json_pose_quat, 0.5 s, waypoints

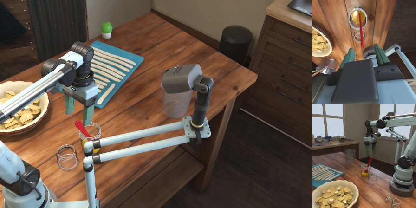R 203 -142 216, -13 12 -98, -67 -74 0, 62. Camera -540 -240 1013, 69 -13 -71, -11 -99 7
{"arm": {"position": [0.203, -0.142, 0.216], "rotation": [0.032, -0.929, 0.359, 0.083], "gripper": 0.062}}

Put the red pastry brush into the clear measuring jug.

{"arm": {"position": [0.199, -0.134, 0.167], "rotation": [0.031, -0.928, 0.363, 0.079]}}
